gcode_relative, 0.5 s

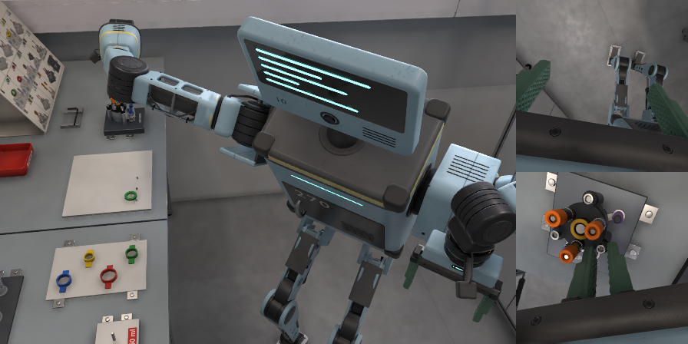R -3 -782 86, 20 4 -98, -33 -94 -10, 14. L 319 292 244, 0 0 -100, 0 -100 0, 110. Base. Camera 909 260 951, -65 -38 -66, -53 85 3

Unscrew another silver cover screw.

T1 G91 G1 X0.8 Y-4.7 Z-0.1 A-9.8 B2.4 C49.2 S1.8
